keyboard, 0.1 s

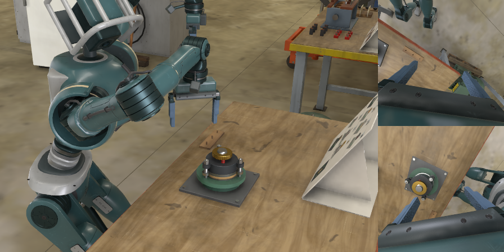R 25 600 1268, 0 100 0, -98 0 -22, 110. L 24 528 1747, 0 100 0, 4 0 100, 110. Base. Camera 822, 1 44 90, 100 -2 0

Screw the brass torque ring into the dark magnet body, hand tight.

esc
